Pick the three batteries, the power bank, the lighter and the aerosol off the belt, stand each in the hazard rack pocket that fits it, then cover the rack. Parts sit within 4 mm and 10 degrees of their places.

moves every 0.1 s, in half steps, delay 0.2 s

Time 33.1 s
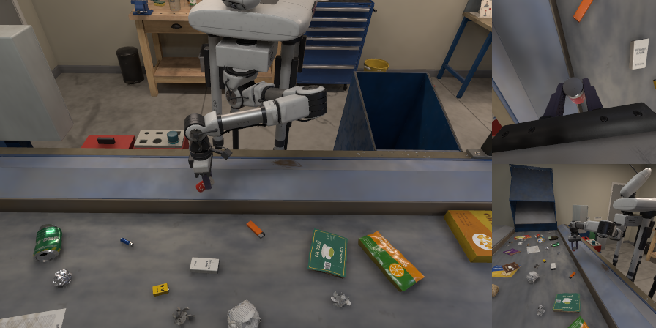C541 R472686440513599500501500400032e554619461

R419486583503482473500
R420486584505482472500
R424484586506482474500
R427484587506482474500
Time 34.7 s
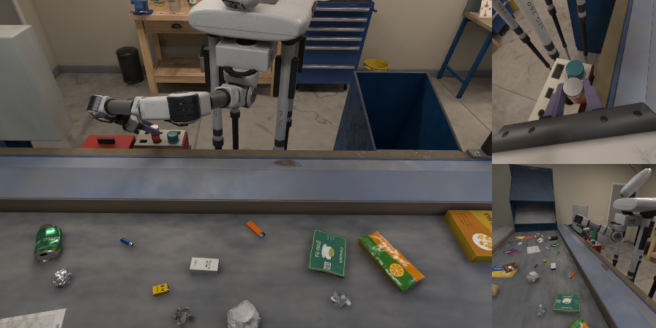C541 R414681509567564537548500412032e456622453

R497516507
hold
hold
hold
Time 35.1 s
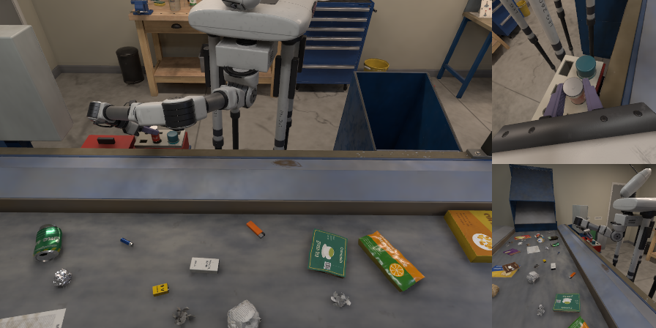C541 R413684511568562540551501414032e453625453

R503506500499500498500
R504512502
R502516503
R501516502
R501524502
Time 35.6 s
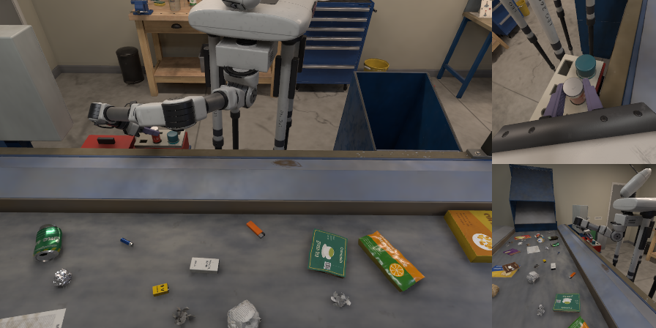C541 R413686512568561540551500414032e453626453

R500532500
R500532500
R500528500
R501518502
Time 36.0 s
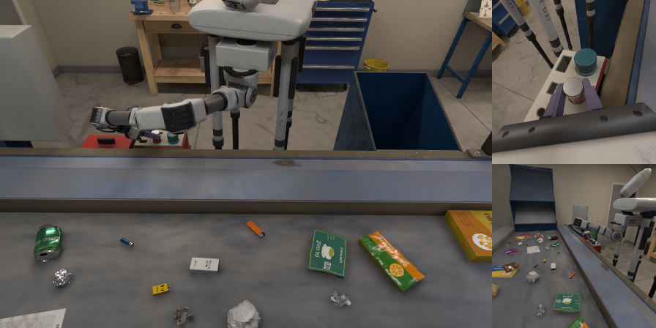C541 R413691512568561540551500414032e452628453

R502512499
hold
hold
hold
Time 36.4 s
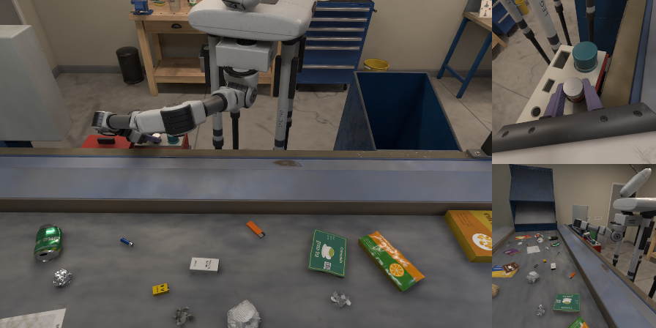C541 R413695512568561540551500414032e452631453

R500500500500502500514
R500500500500502500512
hold
hold
hold
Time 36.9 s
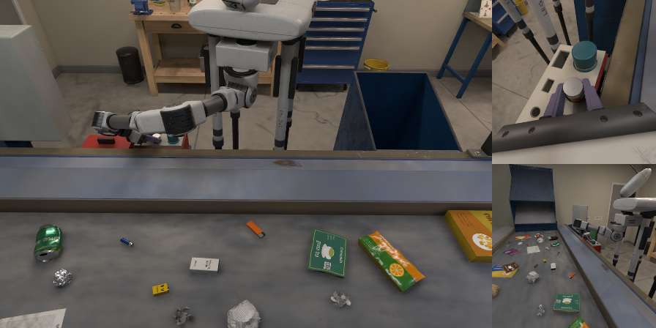C541 R413695512568561539550500413032e452631453

hold
hold
hold
R500492500
R500478500
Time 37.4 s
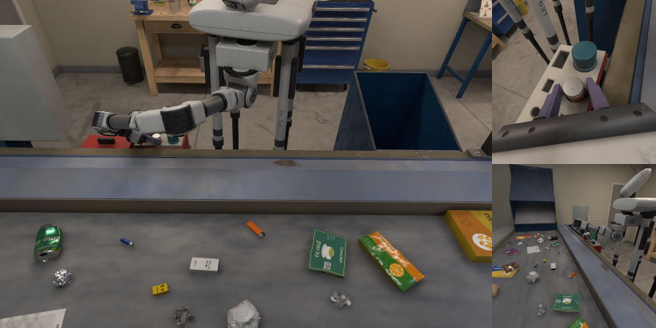C541 R413695512568561539550500413044e452631453

R498454494498502501500
R496432483497510502500
R489428457498518504487
R481444422499528506500e497470512
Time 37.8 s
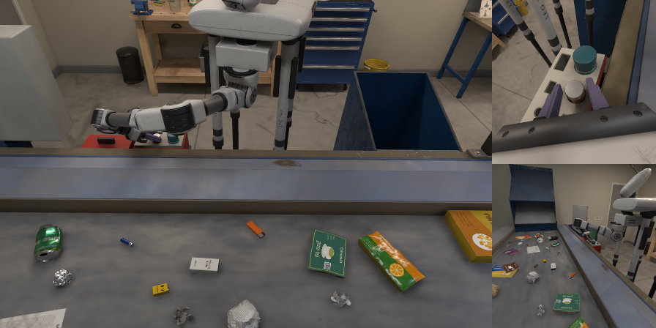C541 R413690511568562539550500413044e452629453

R475472393497534507500e493484510
R471498381496538508500e485472520
R470514379496538508500e479462530
R469520377497538510500e476462532
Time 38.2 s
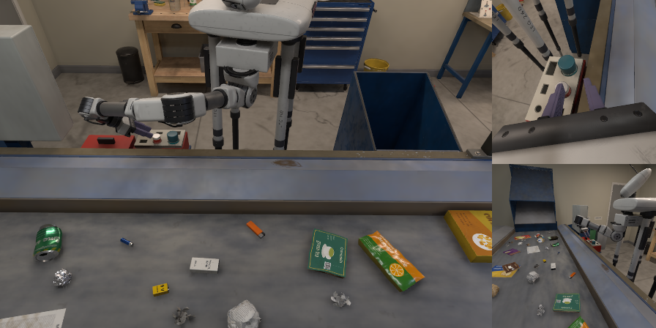C541 R409679495572566524532500405031e452621456

R472526378499538508500e481484521
R476532380499538508500e487506507
R476538380499538508500e493522497
R470542376498538511500e491528494
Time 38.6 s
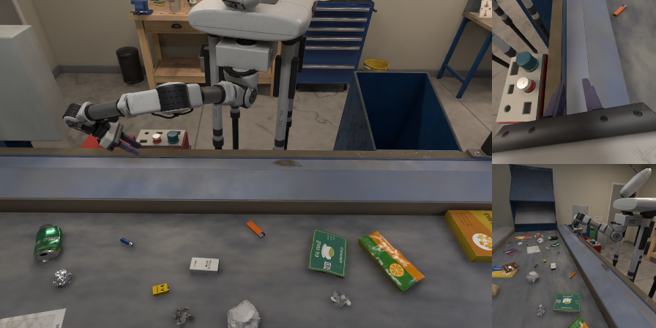C541 R403683471571570505507500400031e448618460

R468546373500538510500e492532496
R471548373500538510500
R475550375501538509500
R474550378501538509500
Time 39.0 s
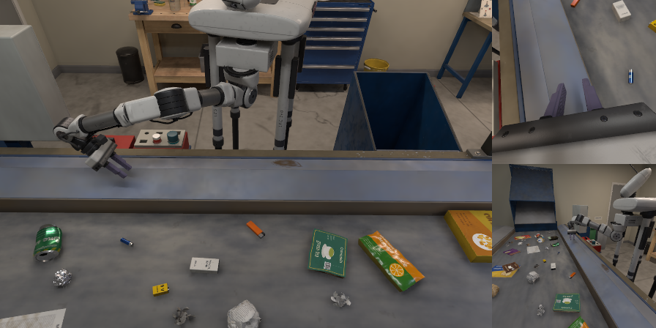C541 R398691447566574488482500402031e446624459

R477554386501534509500
R482560400500524507500
R492562417501514504500
R502560437
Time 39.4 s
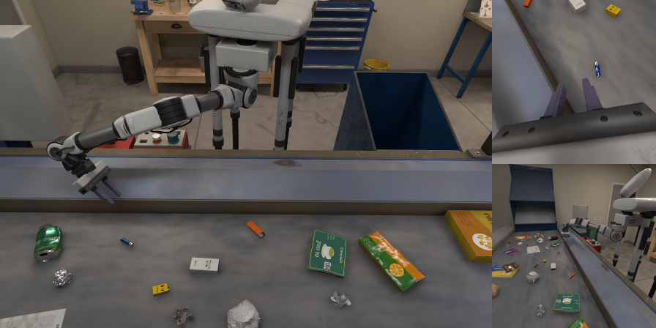C541 R394699426559578477462501407031e445630458

R507550458498504501500
R508538477
R506524488
hold
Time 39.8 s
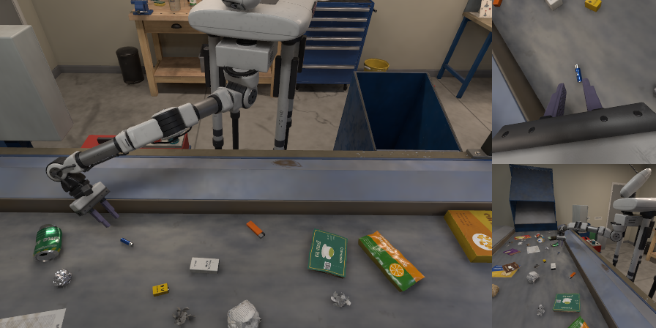C541 R394711413556579473457500410031e443640458

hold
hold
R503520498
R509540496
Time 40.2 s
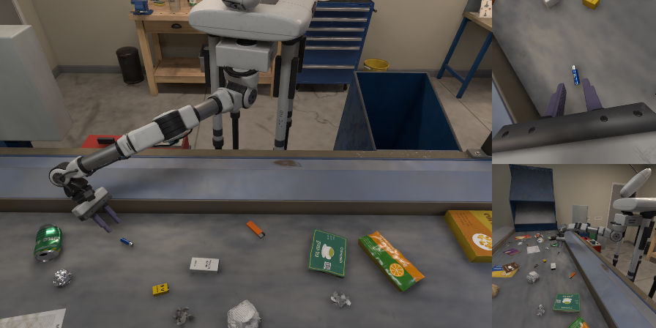C541 R394713412555579473456500410031e443641457

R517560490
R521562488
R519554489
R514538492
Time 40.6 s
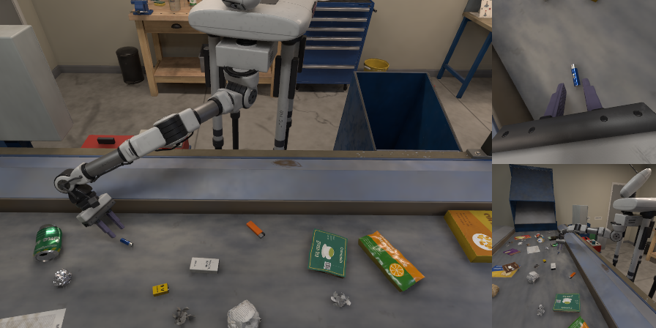C541 R397723410555579473456500410031e444646456

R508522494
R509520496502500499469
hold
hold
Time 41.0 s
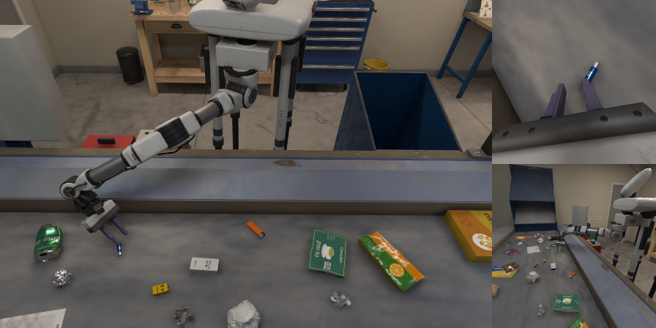C541 R398726409555579472456499410031e444648456

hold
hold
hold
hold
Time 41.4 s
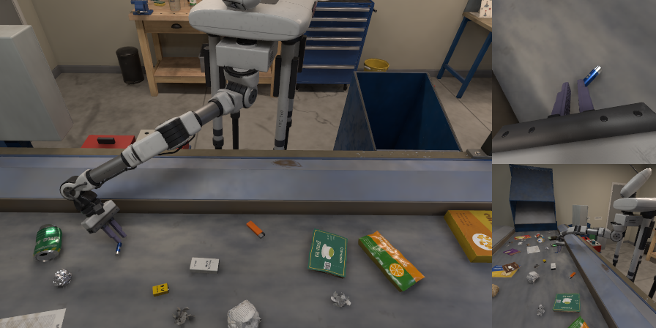C541 R398726409555579471456498410007e444648456

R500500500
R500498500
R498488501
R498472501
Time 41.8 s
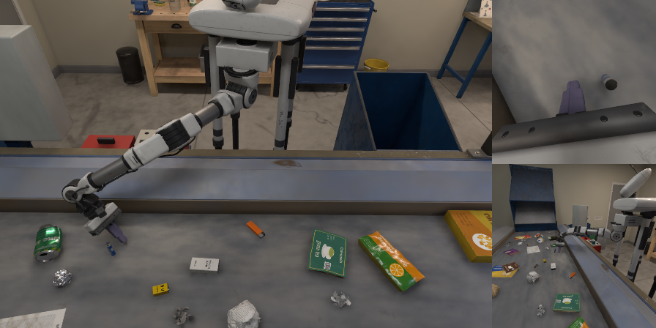C541 R399729409556578473456500410000e445649456

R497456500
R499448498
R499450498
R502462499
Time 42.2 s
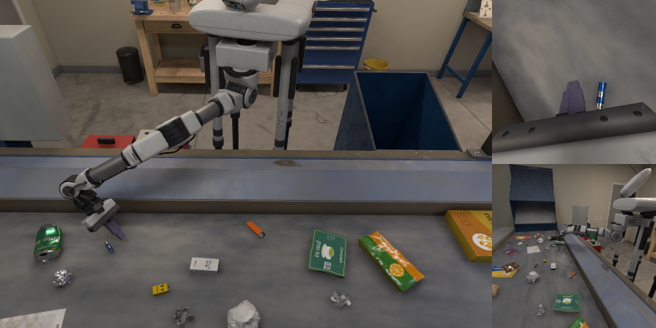C541 R399722409555579473456500410000e446645455

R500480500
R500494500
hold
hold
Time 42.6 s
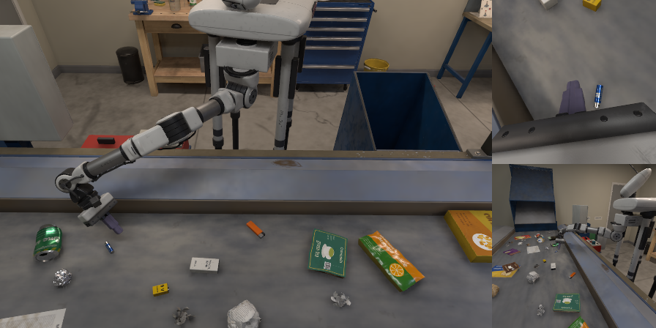C541 R399717409556579473456500410000e447641455

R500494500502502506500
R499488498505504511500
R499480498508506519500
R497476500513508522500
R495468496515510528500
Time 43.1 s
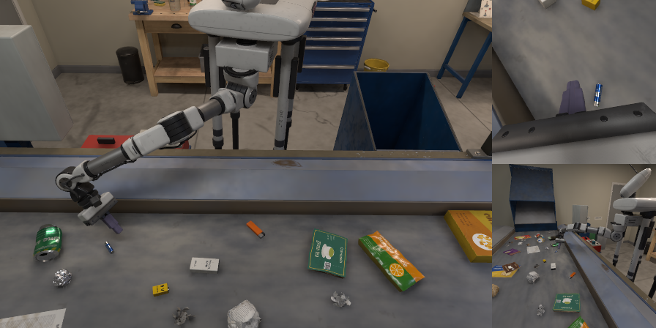C541 R399715408552581473455500411000e449639453

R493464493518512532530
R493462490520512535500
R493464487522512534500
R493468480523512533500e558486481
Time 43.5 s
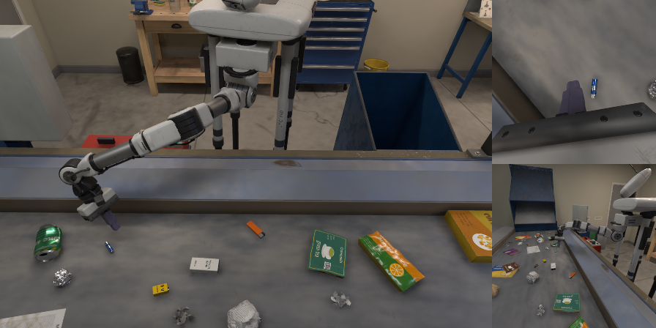C541 R398709408532592480448500415000e463631446

R494474475523514533500
R496482466523512533500
R497492465525512531500
R497506465525512531500
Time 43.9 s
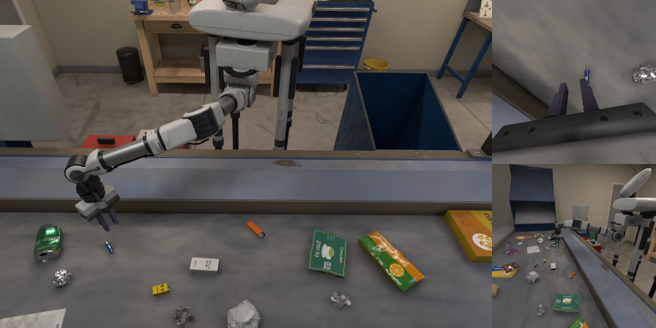C541 R396702403509599493440500420030e474630443

R493518470525512531500
R494530477525512529500
R491536487525512529500
R492540496526512526500
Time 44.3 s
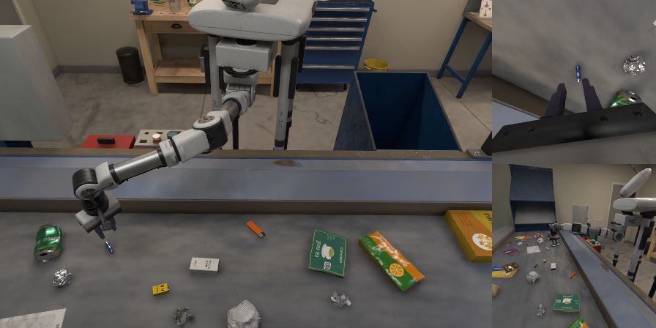C541 R396703398490599508435500424030e478636440

R491536501525512524500
R493530505520510520500
R493524505517506517500
R496518505513504511500
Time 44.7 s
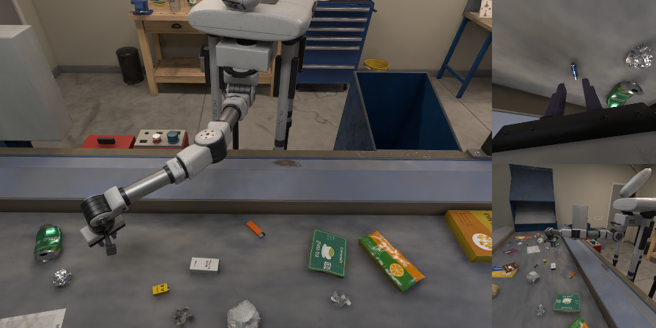C541 R394711396473592529428500431030e476650440

R495512503509504509500
hold
hold
hold
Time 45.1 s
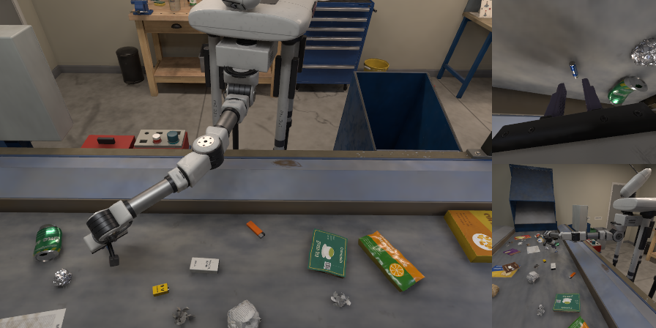C541 R393714397467587536426500433030e475654441

R497518502
R492540503
R489560505
R489562505
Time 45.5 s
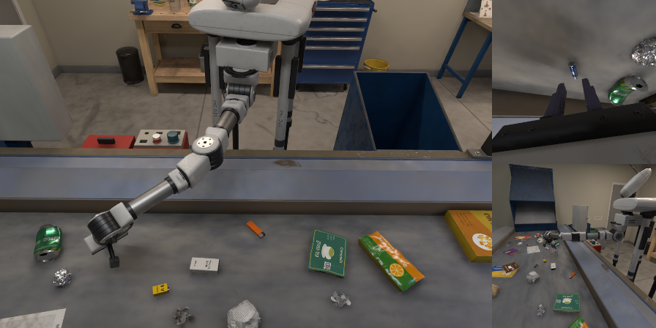C541 R393718397467587537426500433030e473656441

R493554507
R496538505
R500522503
R498510501
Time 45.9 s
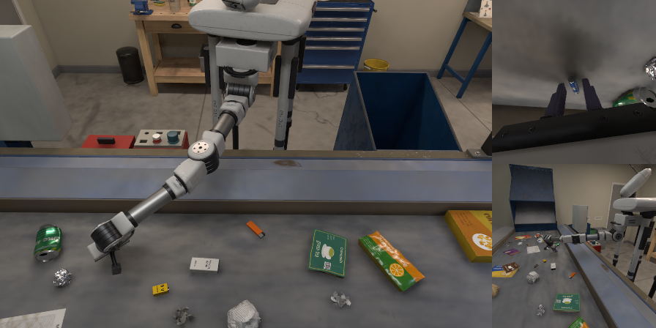C541 R391728399467587537426500433030e470662443

hold
R500502500500500500470
hold
hold
hold
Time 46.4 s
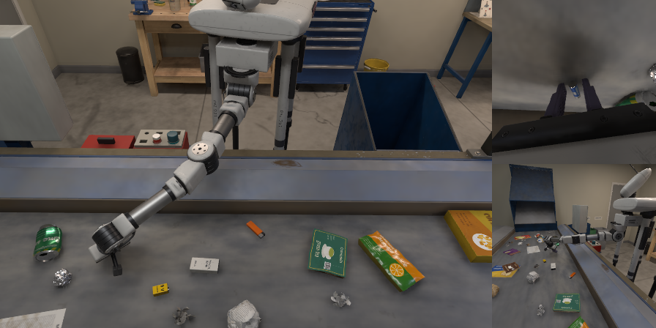C541 R391729399466587537426500433030e470662443

hold
hold
R497500500
R497492500
R500478500
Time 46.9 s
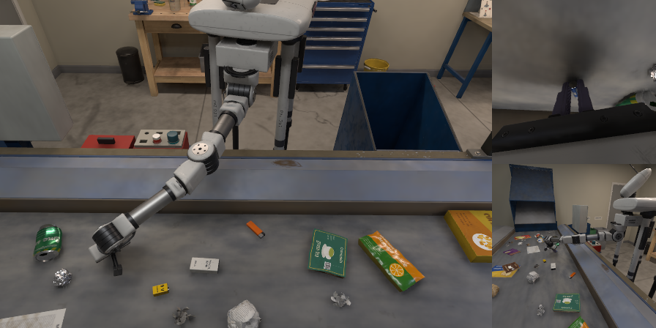C541 R391729399467587537426500433013e470662443

R502458499
R502446499
R500448500
R500460500
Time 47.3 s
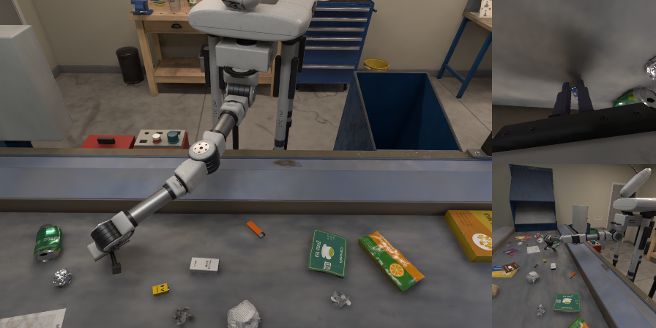C541 R391726399467587537426500433013e471660442

R500478500
hold
hold
hold
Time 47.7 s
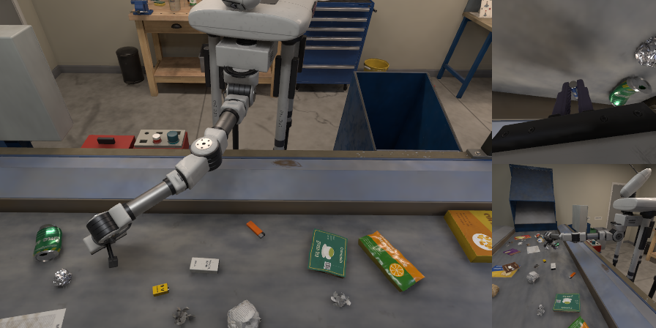C541 R391717399467587537426500433013e473656441

R500486500498496497500
R500470503494492495500
R500450507489488488500
R502442516487484485500
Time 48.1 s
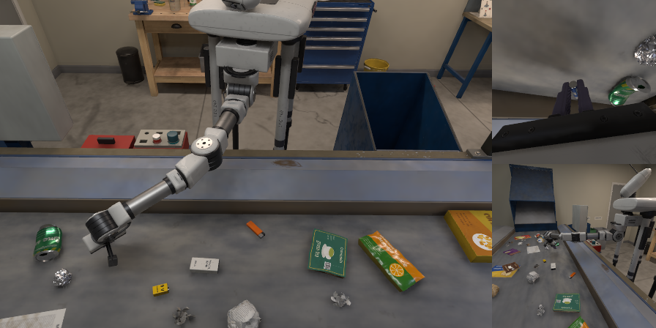C541 R391715399467588534427500431013e475654440

R502430533483478480500
R506428553482474478500e546408496
R506432567481474477500
R507440571483474476500
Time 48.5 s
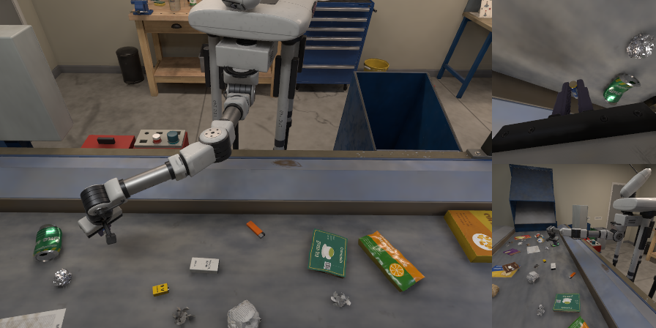C541 R391704403474594522436500423013e481645439

R504448578484474474500
R505454583486474473500
R507462589487474472500e476440522
R508468590489472471500e472476513
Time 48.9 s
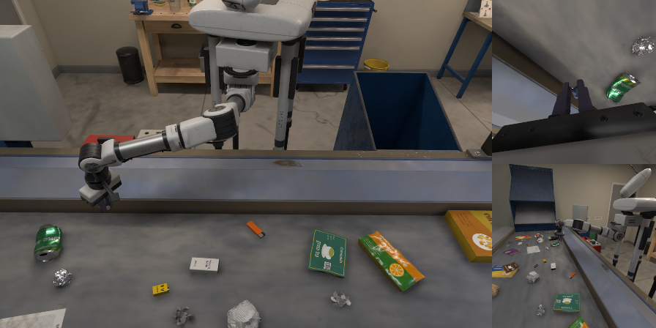C541 R392692418487599507451499413013e486626441

R509474595491472470500e467496509
R507476596491474470500e457506509
R504478598491474470500e446496517
R501480598492474469500
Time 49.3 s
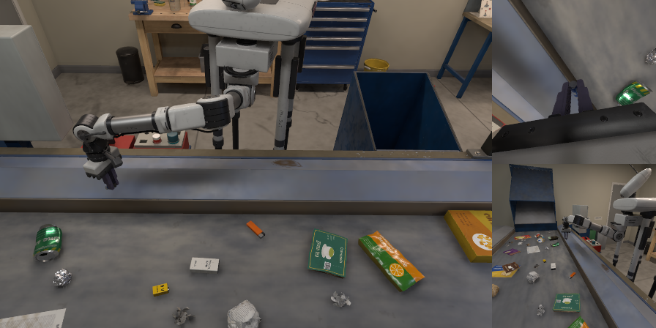C541 R394685439509600497470500405013e479619445

R505482597495472469500
R510484593495472469500
R511482595498474470500
R510480596500474468500
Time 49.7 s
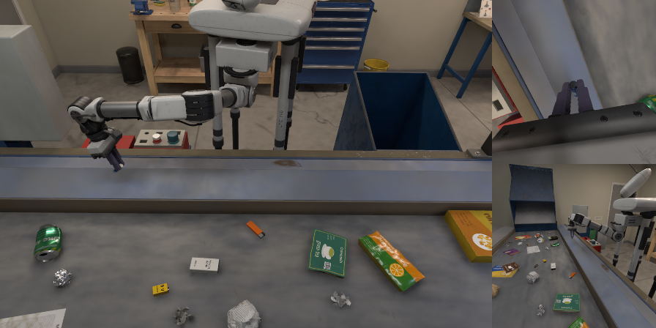C541 R395682458530595496489500401013e467616450

R508480597501474470500
R509486599502474469500
R509492602504474468500e444496538
R504496603504472468500
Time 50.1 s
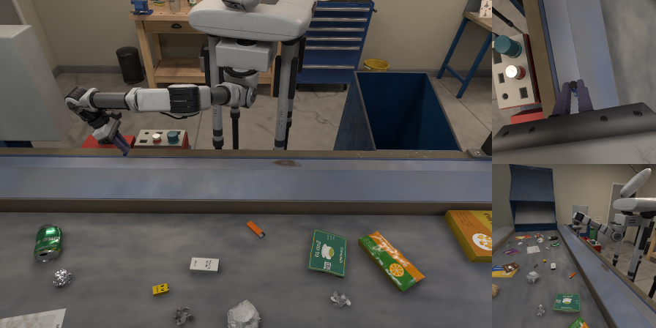C541 R397678477550587503507500400013e455615456

R501498605505472469500
R501502605508474470500
R500502603509474471500
R499502602509474471500
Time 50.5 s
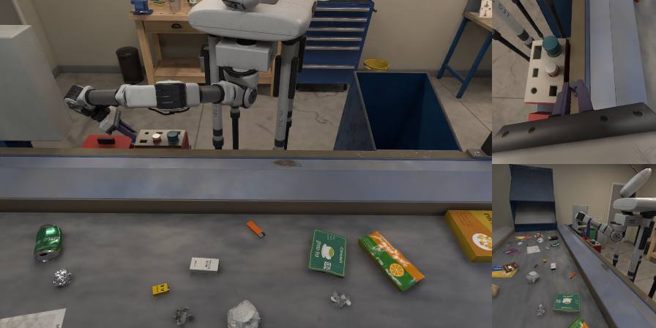C541 R397677498565574517525500403013e444617463

R498510597510474473500
R500520589511476475500
R501526570510478480500e475536510
R500528552508482484500e483530507
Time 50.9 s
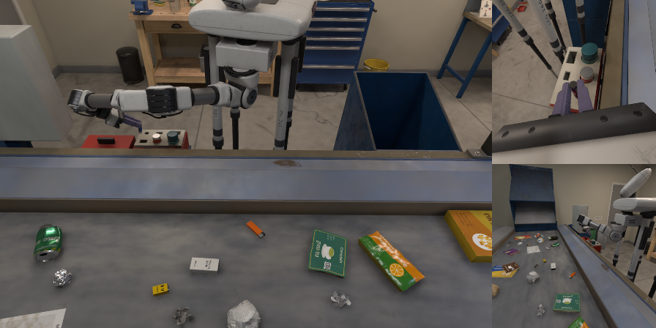C541 R397679518574559533541500409013e437625467

R500524532506488488500
R499522516504492492500
hold
R500506500
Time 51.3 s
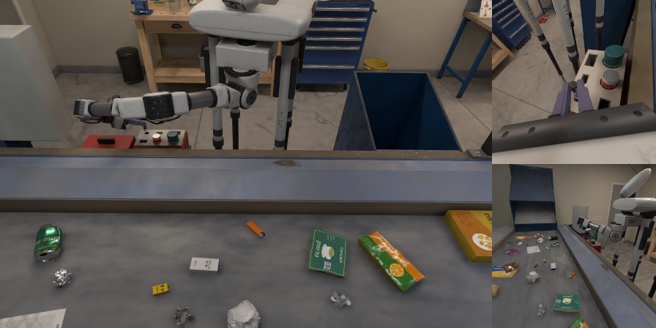C541 R397684525575550543550499413013e434630468

hold
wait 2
R500506500
R501514502
R501524502
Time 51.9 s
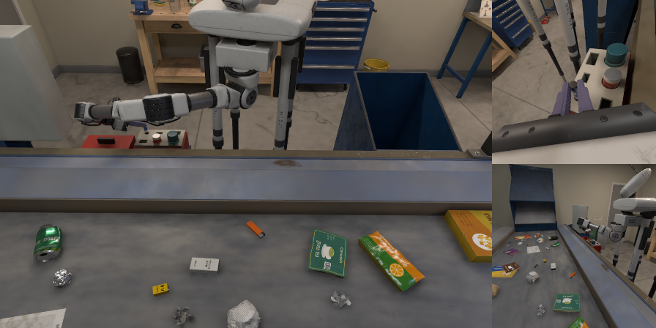C541 R397685525575550543550500413013e434631468

R500528500500500503500
R502530499
R502528499
R502522499
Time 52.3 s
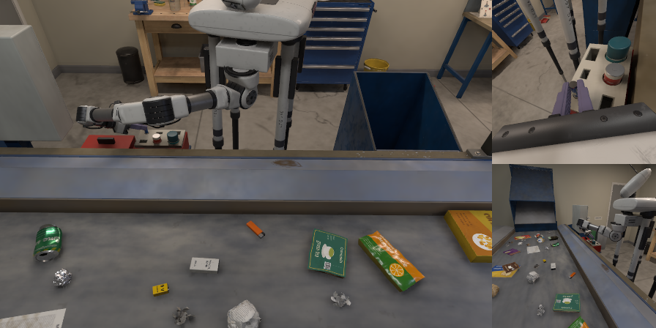C541 R397691525574551543550500413013e434633468

R500514500
R500506500
R500502500
hold
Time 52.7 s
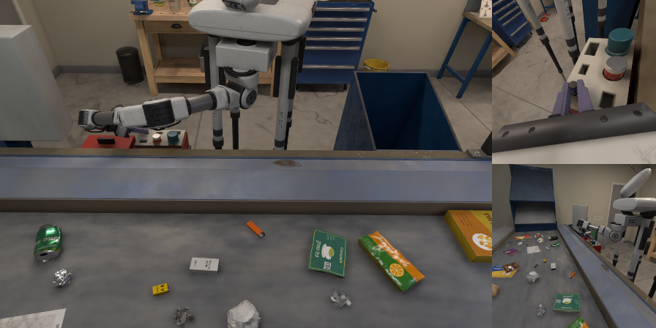C541 R398694525575551543550500413013e433635467

hold
R500502500500500500515
R500502500500500500512
hold
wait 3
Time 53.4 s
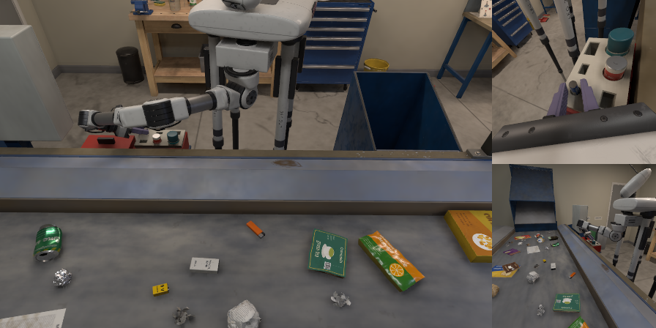C541 R398694525575551543550500413026e433635467

R500492500
R502476499
R506458491498502504500
R513444476494506509500
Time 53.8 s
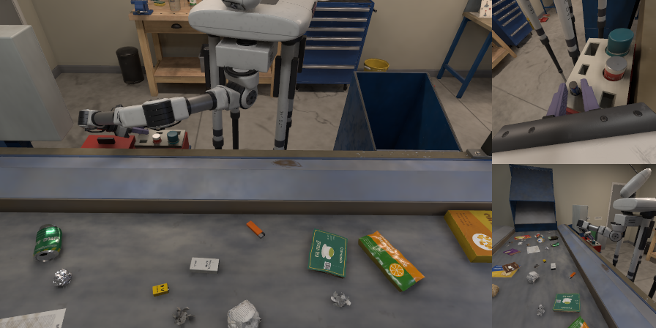C541 R398692525575551543550500413025e434634467

R530444452492514516500
R548458426489520523500e560430467
R561478407489522525515e580430457
R568488400488522528500
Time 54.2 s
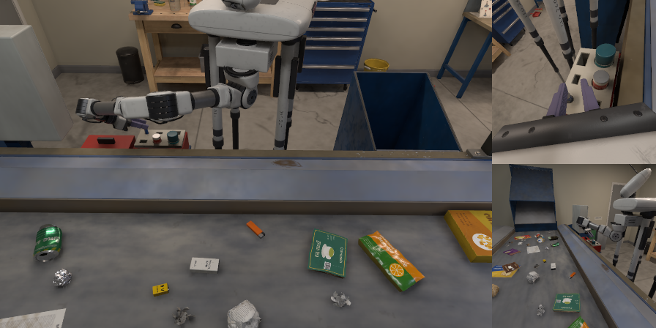C541 R403682517572560534543500410025e442623463

R570496398488524528500
R568500395491524529500e607470450
R566506393492524530500e615494447
R566508393492524530500e623498452
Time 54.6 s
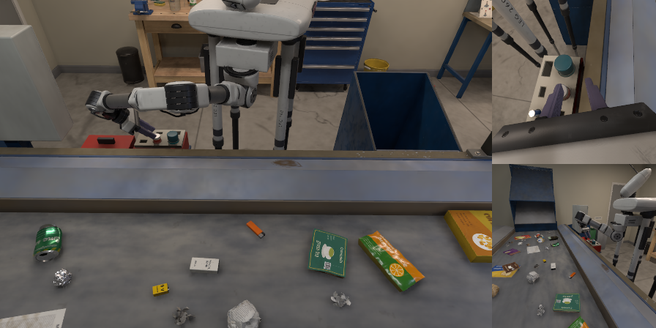C541 R415681499564574520530500405040e456614456

R566510399493524532500e626490466
R563512403495524531500
R567518408498524531500e639518474
R570518408498524531500e649544475
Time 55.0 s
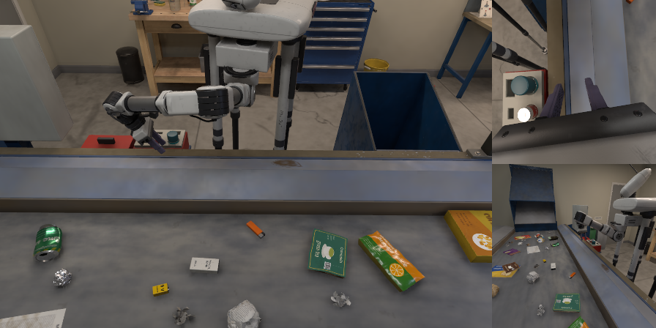C541 R430683476546588506512500401040e487611446

R572518412499524533500e658550488
R573514413499524533500
R574514415502526533500
R576514417503526532500e654538540
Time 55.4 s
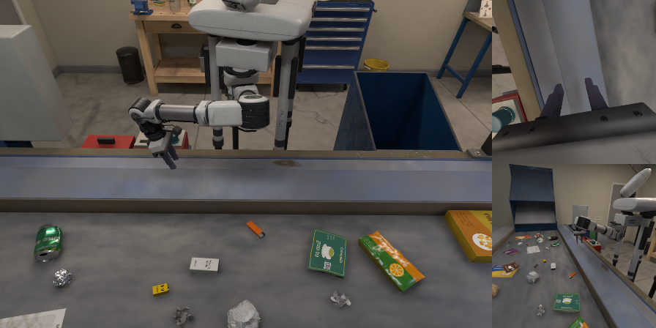C541 R444686458525597499495500400040e518620443

R576518421505524531500e645542551
R575520429506524533500
R577520435508524531500
R582518436508526531500
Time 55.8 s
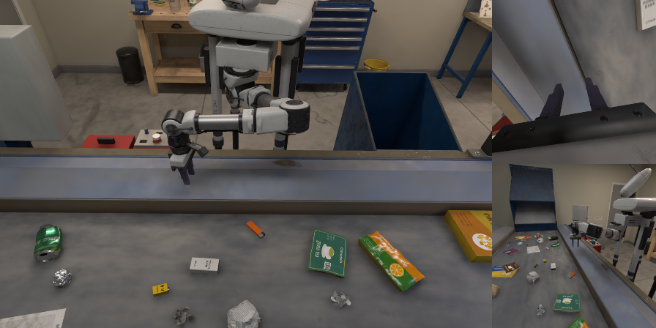C541 R457689444506600499480500402040e541626450

R585518440510526532500
R584520445512524531500
R583524451514524530500
R585526454514526530500
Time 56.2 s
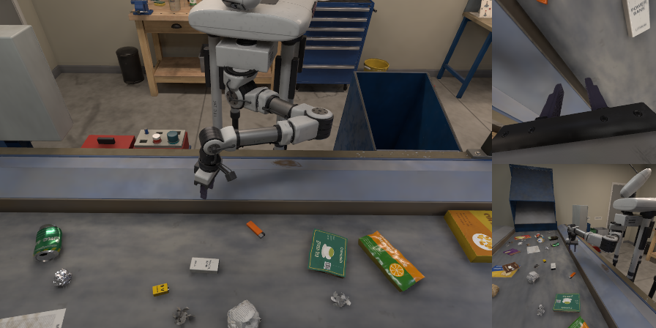C541 R476693430481598508461500408040e567645467

R589528456515526528500
R593528458517526527500
R594528463519524526500
R592532466519524526500
